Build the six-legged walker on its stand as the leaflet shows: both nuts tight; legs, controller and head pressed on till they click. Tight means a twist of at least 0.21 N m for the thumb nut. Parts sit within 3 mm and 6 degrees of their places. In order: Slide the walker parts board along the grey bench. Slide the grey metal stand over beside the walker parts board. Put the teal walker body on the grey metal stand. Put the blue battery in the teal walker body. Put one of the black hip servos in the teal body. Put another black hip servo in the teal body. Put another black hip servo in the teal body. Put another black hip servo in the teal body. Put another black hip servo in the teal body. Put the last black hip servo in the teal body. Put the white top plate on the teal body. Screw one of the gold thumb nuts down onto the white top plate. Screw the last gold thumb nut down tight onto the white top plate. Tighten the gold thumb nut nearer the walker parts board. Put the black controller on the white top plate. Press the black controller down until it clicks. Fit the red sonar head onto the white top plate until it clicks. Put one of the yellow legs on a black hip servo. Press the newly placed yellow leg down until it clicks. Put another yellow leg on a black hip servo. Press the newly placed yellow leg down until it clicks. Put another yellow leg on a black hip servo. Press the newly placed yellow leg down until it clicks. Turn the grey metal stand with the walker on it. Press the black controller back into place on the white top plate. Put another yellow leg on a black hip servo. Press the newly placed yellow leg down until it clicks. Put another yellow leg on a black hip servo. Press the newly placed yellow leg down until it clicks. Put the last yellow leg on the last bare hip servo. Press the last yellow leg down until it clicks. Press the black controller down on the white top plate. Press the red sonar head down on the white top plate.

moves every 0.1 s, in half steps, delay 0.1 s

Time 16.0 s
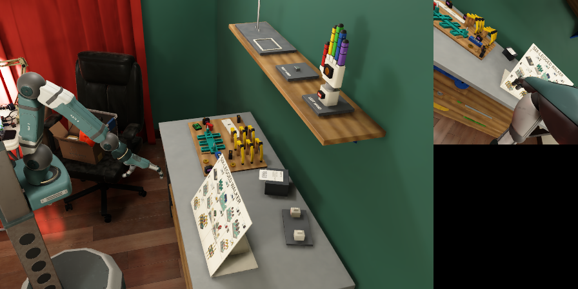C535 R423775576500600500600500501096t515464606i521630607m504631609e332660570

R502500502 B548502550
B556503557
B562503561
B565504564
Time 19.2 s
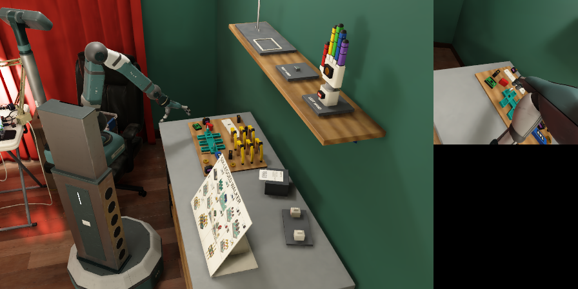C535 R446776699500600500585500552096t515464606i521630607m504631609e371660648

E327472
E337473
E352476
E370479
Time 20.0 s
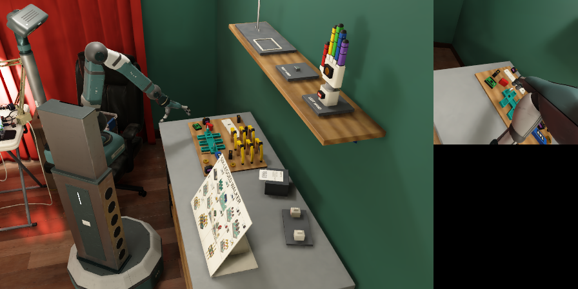C535 R446776699500600500585500552096t515464606i521630607m504631609e371660648

hold
hold
hold
hold
hold
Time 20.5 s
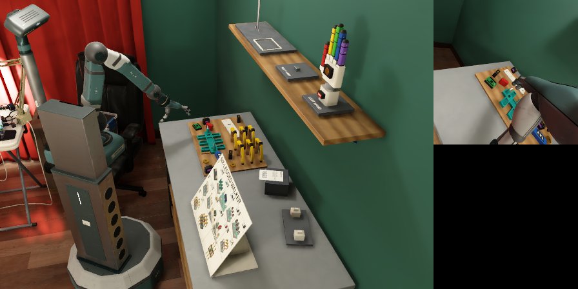C535 R446776699500600500585500552096t515464606i521630607m504631609e371660648

hold
R517504508500502500500
R538508515500504502500
R559514525502506504500
R572516529502508504500
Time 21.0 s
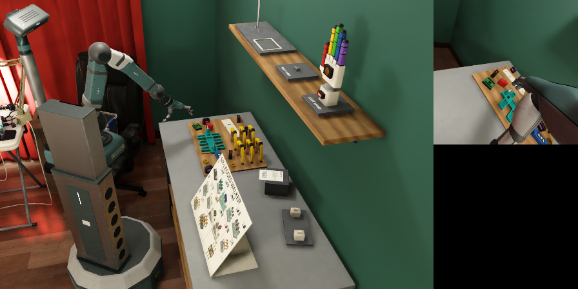C535 R452777701499600500586500551096t515464606i521630607m504631609e375661650

R583520534502508504500
R593522539504510502500
R598522540504510502500
R598522540504510503500
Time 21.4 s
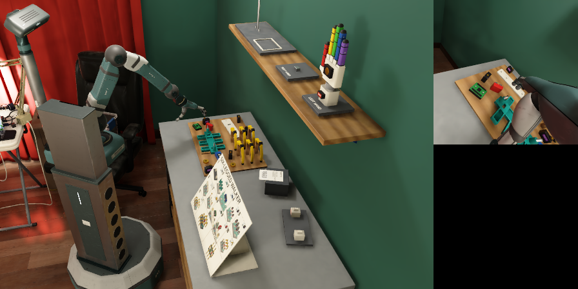C535 R470781709496600503589502545096t515464606i521630607m504631609e390667658

R597522539502508504500
R598522540504508502500
R600522540504508502500
R598520540504510502500
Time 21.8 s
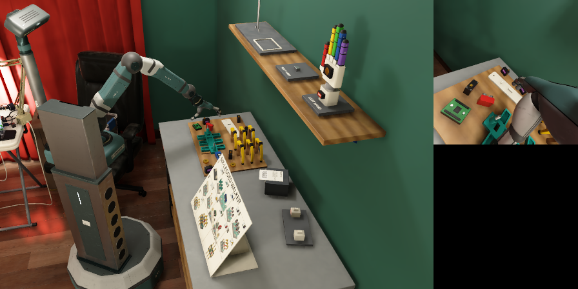C535 R491786718493600505592504539096t515464606i521630607m504631609e405678666

R600522540504510502500
R600522540504508502500
R598522540504508502500
R595520539504508502500
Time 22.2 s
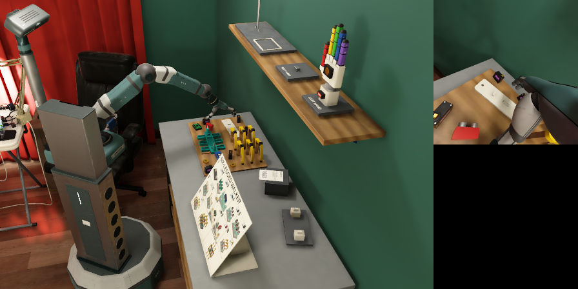C535 R512790727491599507594507533096t515464606i521630607m504631609e419695672

R585520534504508502500
R572520529
R545524519502504500500
R519528508
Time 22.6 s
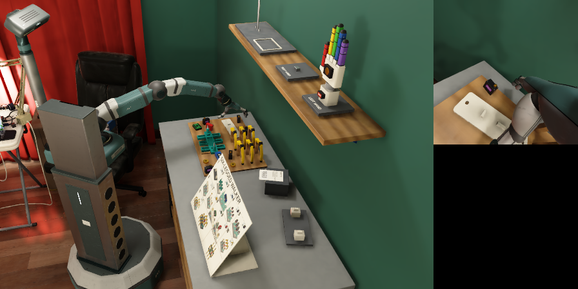C535 R528795734489599509595508529096t515464606i521630607m504631608e430720677

R504518502
hold
hold
hold
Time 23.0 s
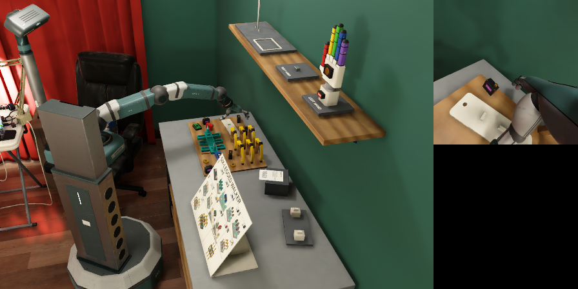C535 R529798734489599510596508528096t515464606i521630607m504631608e431727678

hold
R505516495
R511532491
R515544488
R515546488498500500500
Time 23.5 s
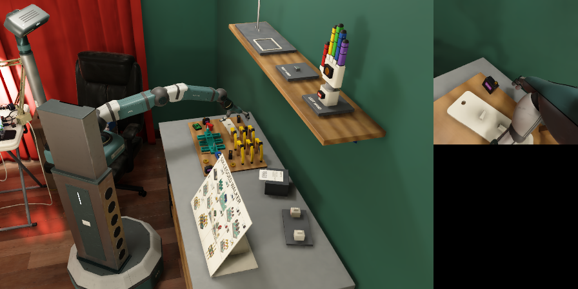C535 R530802733489599510596508528096t515464606i521630607m504631608e432730677

R509546491
R503542496
R496528497
R485516496
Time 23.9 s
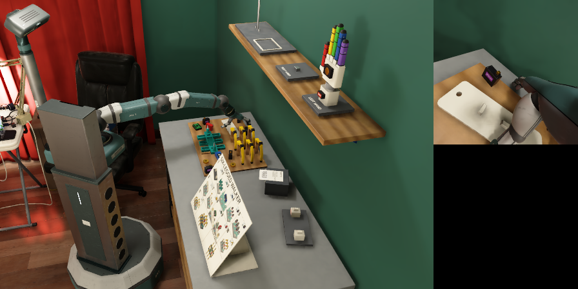C535 R532811732489599509596508528096t515464606i521630607m504631608e433741677

R477504495
R471502493m500499500
R467502492500500500500
R460500489i500495503m500495502
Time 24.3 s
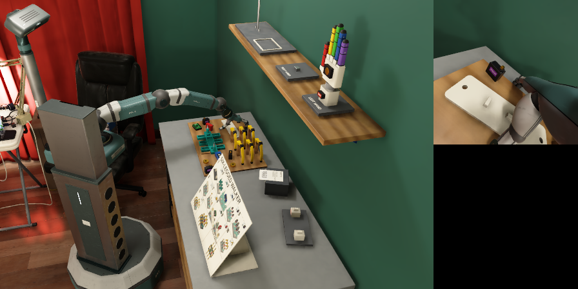C535 R529813731489599509596508528096t515464606i522634604m504634607e432731677

R458500489i499494504
R458500489500500502500i499494504m500494503
R458500487
R458500487i499494504m499494503
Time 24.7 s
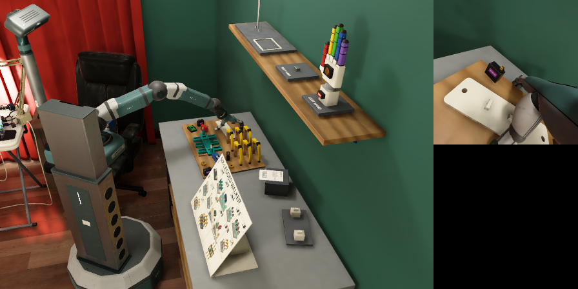C535 R521813729490599510596507529096t515464606i522632605m505633607e430719676

R458502487m499494502
R460502487m499494502
R460502487500500502500i498495503
R458500487
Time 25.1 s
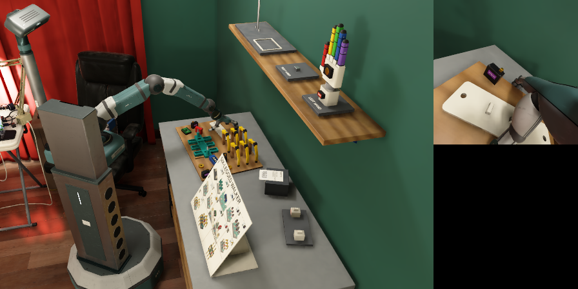C535 R513813727490599510595507529096t515464606i522630607m505631608e426710676

R458500489
R460502489i499497502
R462502488
R466502488i499498502
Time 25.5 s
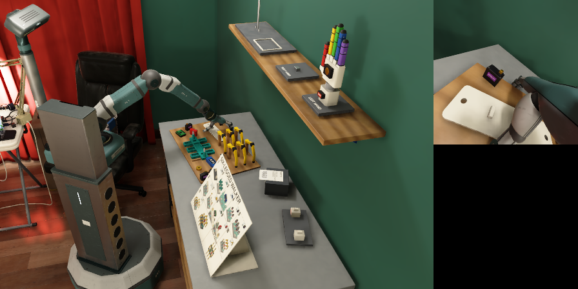C535 R504813725489599511595507530096t515464606i521628608m504630608e423704675

R479502491500502500500
hold
R498500496i499498501m498495503
hold
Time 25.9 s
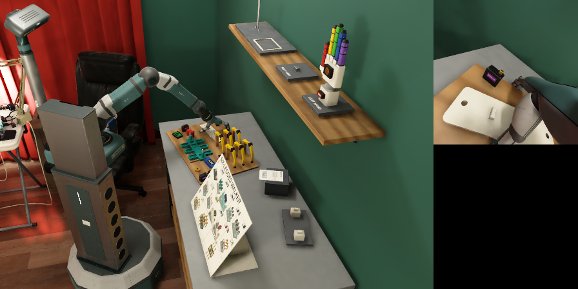C535 R500813724489599511595507530096t515464606i521629608m505631608e422701675

Ri500499501
Ri500499501
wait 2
R508496499i500499500
R516488500
R514472500
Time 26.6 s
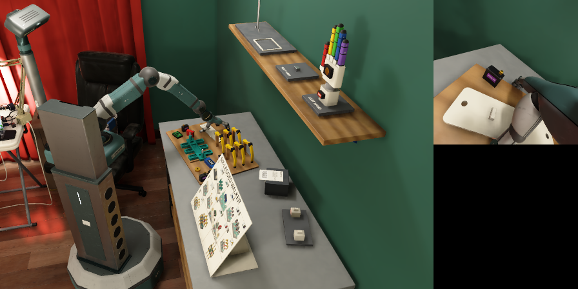C535 R501813724489599511595507530096t515464606i521629608m504630609e422701675

R506460499t500504505i500495505m500499501
R502452498500500500500t500512510i500490509m501503499
R500450498t500512509i500489509
R500446500t500511507i501487509
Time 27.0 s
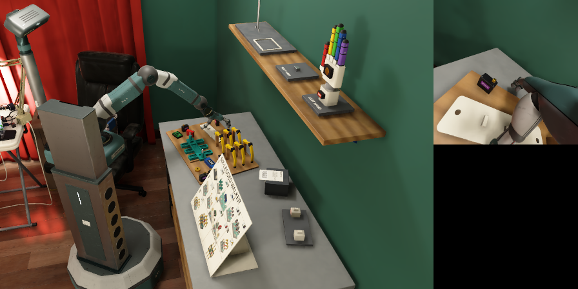C535 R502805724489599511595507529096t515468611i521624612m503627610e420697673

R500448502i501494504
R500458500t500504502i500495503
R500468500t500503502
R500482500
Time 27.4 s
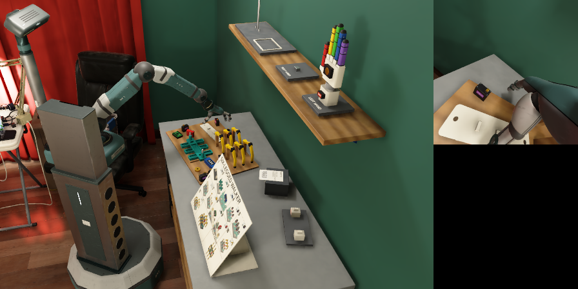C535 R502795724489599511595507529096t515479618i521613620m504629609e417692672

Rt500501500i500493503m500496502
Rt500494496i500499500m500495504
Rt500499499m500489509
Ri500503499m500489509
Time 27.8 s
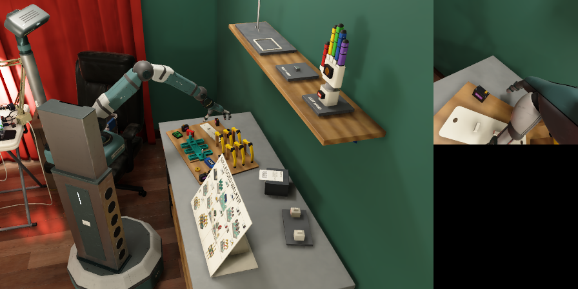C535 R502792724489599511595507529096t515480618i521608622m504626611e416691671

Rm500489508 B498500502
Rt500502502m500495504 B491500510
Rt500502502m500496503 B479500522
R496496498t500508502i500493502m500497500 B467499536
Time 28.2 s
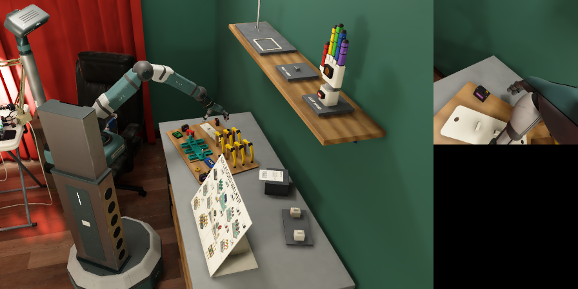C535 R501793725489599511595508530096t515480619i521611621m504614621e415691671

R496496498t500502501i500500499m500498501 B456498548
Ri500502499 B447497558
Rt500497499m500501500 B440497563
B436496567
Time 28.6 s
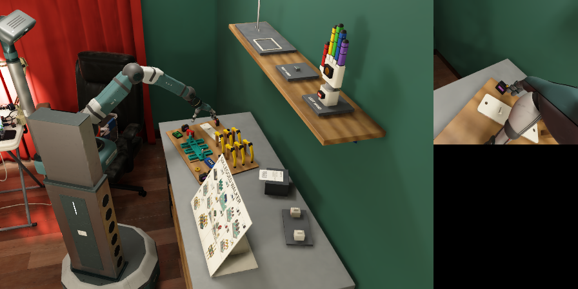C535 R481793727487599509590508543096t515483621i521610621m504612623e403691662

R500500500 B435496569
R498500502 B437496567
B441496562
B446497556
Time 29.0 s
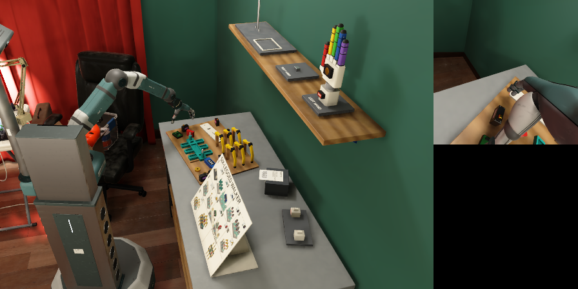C535 R450792724486599507580507560096t515483620i521612621m504612622e388691645

B455498546
R502502501 B466498535
R501502503 B478499524
R501502503 B490499509
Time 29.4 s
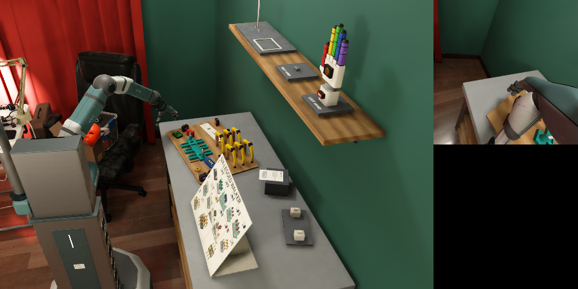C535 R429792719485599505570507571096t515482620i521612621m504612622e378691632

R504500500
hold
hold
hold
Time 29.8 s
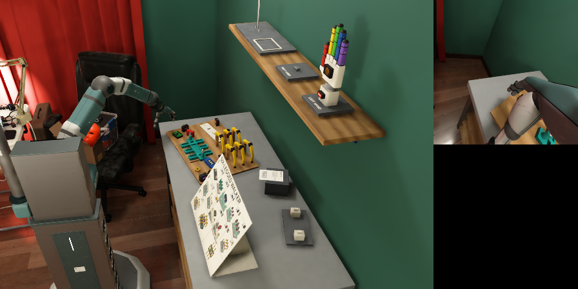C535 R427793718485599504569507572096t515482620i521612621m504612622e378691629

R500480500 B500500500
R500460500
R505438493
R515428485500502500500
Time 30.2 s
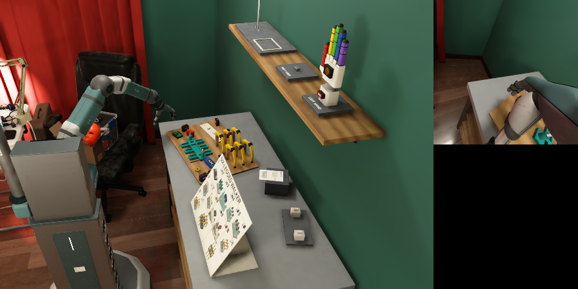C535 R427788717485599504569507572096t515482620i521612621m504612622e377689628

R537448461499506497500
R560476438499510497500
R573492426499512497500
R577498423498512495500
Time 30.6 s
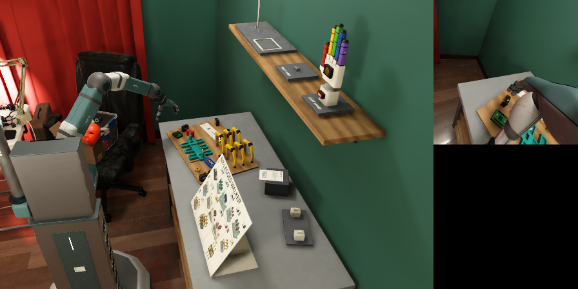C535 R435778710487599505572506569096t515482620i521612621m504612622e378683621

R577500421498512495500
R577500421498512495500
R577498421497512497500
R576500419497514497500
